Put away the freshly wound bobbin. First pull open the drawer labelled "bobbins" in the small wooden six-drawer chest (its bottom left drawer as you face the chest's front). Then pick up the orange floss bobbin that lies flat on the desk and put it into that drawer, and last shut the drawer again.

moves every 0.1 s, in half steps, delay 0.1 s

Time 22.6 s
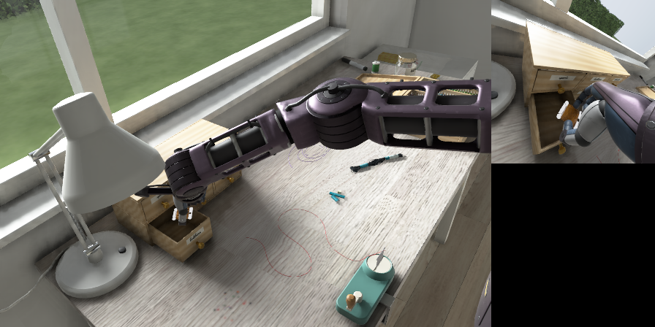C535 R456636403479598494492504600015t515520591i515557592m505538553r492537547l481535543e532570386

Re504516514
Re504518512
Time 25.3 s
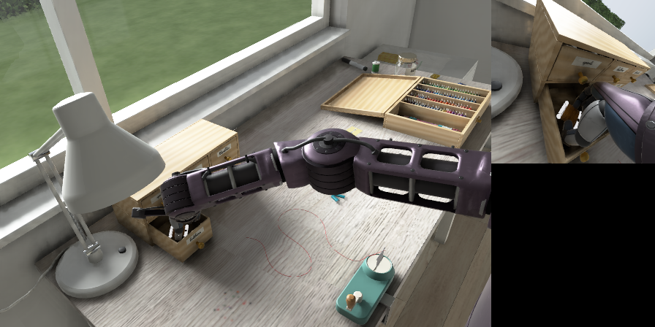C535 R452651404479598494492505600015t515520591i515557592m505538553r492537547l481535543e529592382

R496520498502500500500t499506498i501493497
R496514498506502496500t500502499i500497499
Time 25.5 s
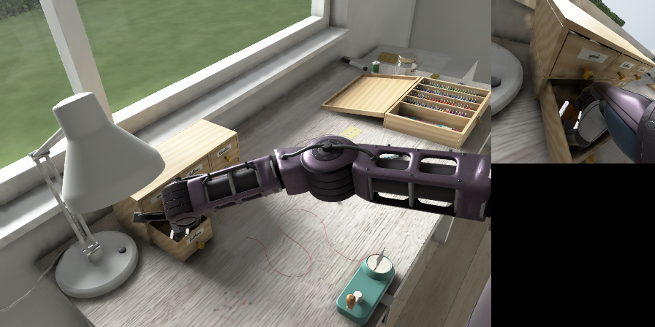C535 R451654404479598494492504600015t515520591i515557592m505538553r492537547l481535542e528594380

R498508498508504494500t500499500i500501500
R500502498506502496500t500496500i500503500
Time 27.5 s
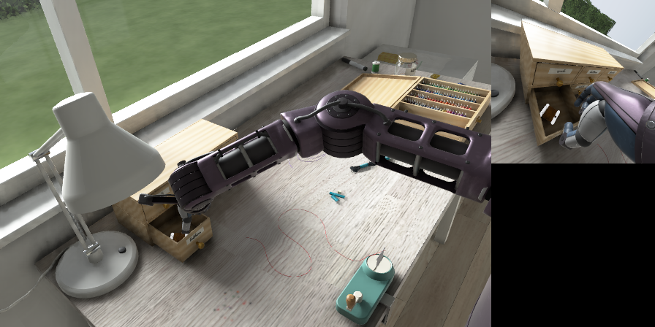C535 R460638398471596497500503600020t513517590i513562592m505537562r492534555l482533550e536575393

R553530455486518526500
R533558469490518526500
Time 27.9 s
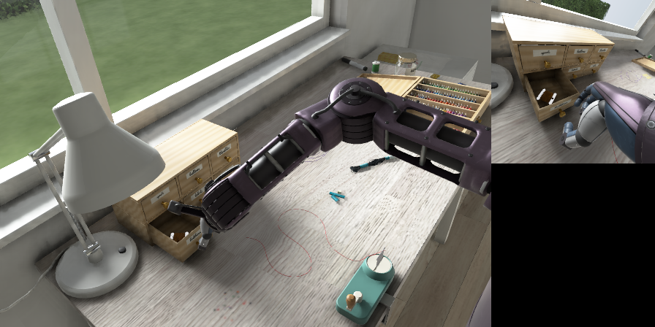C535 R468645391454589495510511599020t513517590i513562592m505537562r492534555l482533550e540580398

R451526535508506514500e478526478
R443508541512506512500
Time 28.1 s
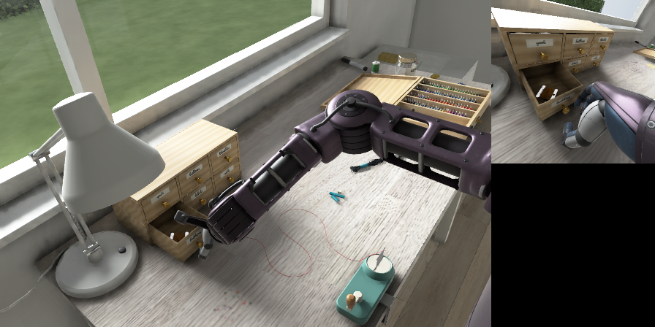C535 R465649393450586497513511599020t513517590i513562592m505537562r492534555l482533550e540582398

R441500543514504510500i500500499
R443498543512504510500
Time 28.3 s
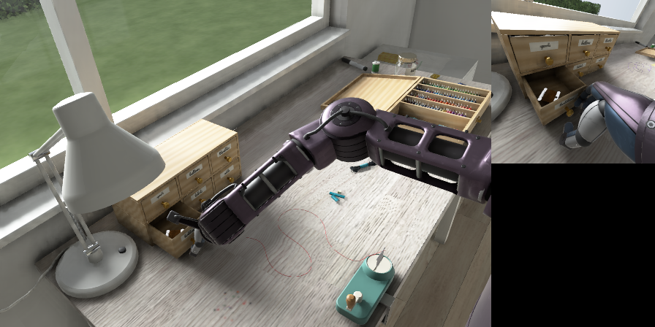C535 R458650398446584503515506599020t513517590i514562592m505537562r492534555l482533550e536585393

R449498539512502508500
R461498529508502506500
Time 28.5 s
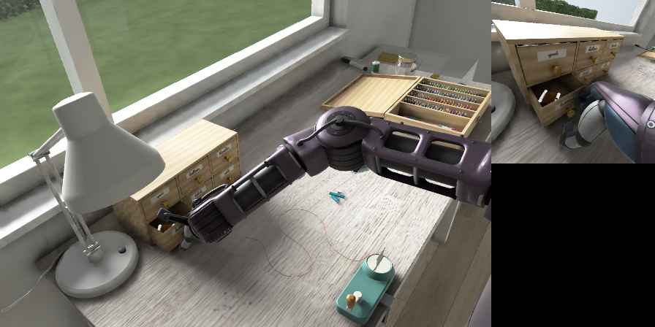C535 R452650403444582506516503599020t513517590i514562591m505537562r492534555l482533550e534588390

R472498519
R484498512502500504500
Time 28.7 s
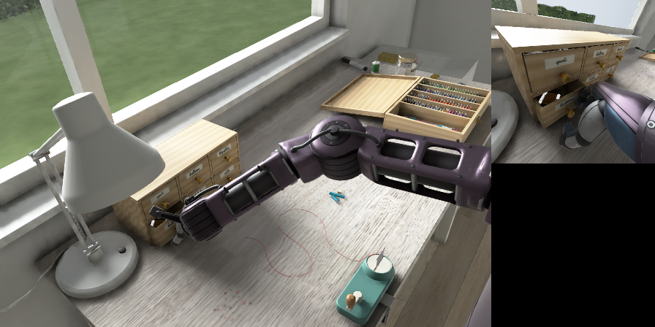C535 R449650406443582508516501599020t513517590i514562591m505537562r492534555l482533550e533589389

R488498508502500502500
R490498508
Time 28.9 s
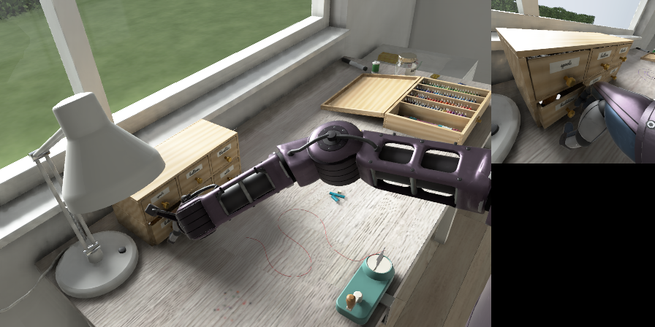C535 R447650407442581509516501599020t513517590i514562591m505537562r492534555l482533550e532590387

R492498506i500500501
hold
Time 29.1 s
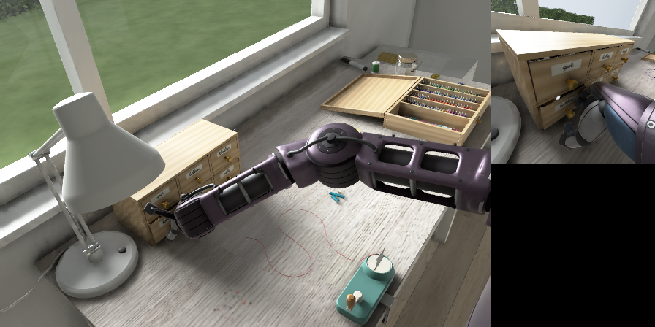C535 R446650408442581509517500599020t513517590i514562591m505537562r492534555l482533550e531590386

hold
R500500498
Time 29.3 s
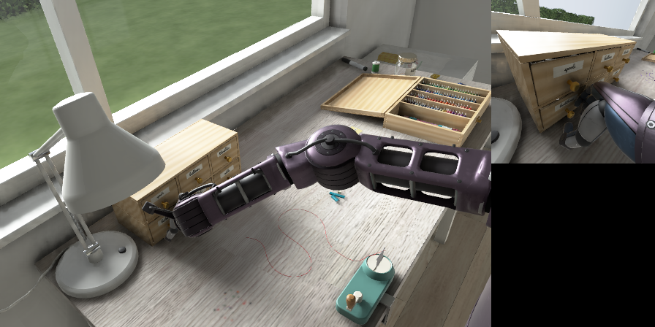C535 R446650409442581509516500599020t513517590i514562592m505537562r492534555l482533550e531590386

hold
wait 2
R516490488t500497500i500503499
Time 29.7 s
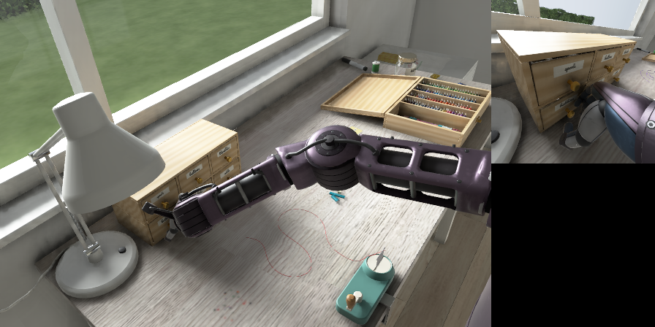C535 R446650409442581509516500599020t513517590i514562592m505537562r492534555l482533550e531591386

R534480475t499496500i499507499e519466530
R553462469496498494500t499487506i499513505e529446543
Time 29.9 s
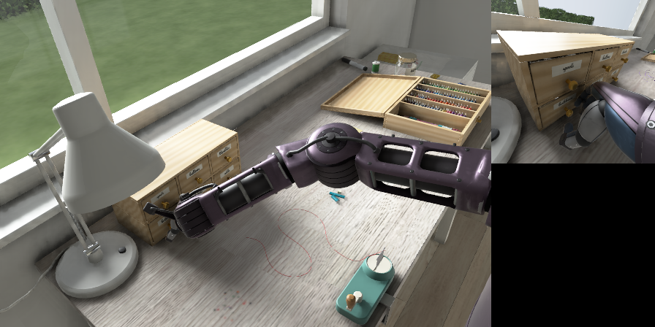C535 R449648406442581509516500599024t513515590i513565591m505537562r492534555l482533550e533588389

R565446469492496488500t499494502i499505500
R565434469490494484500t500492507i500509510e539430543
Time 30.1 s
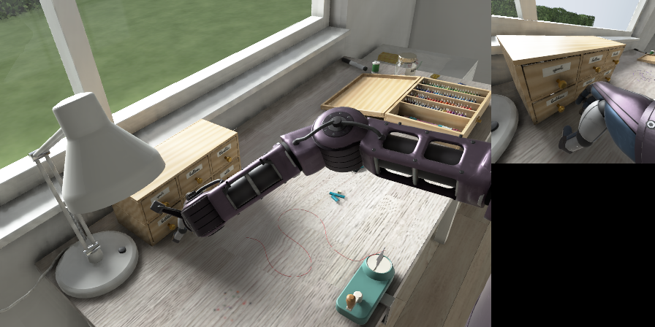C535 R455644403444583507515502599034t513508594i512572595m505537562r492534555l482533550e536582394

R560434473490494484500t500494506i500506507e533420527
R548446479492496486500t500489509i500515509e524422512
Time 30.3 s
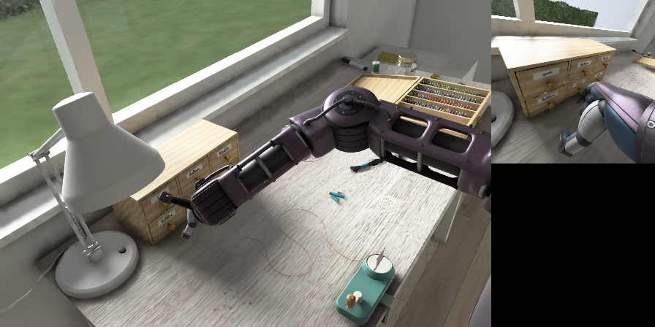C535 R461637400448585503513505599039t513505597i512577600m505537562r492534555l482533550e540574397

R536462485494498490500t502485506e516442504
R520480492t501488503e508466500
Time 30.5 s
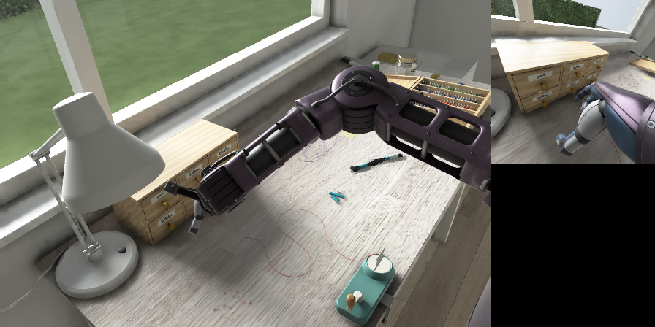C535 R465633399451587500513507599052t513497603i512586604m505537562r492534555l482533550e542568397

R508492496498500496500t500493500i501503500
hold
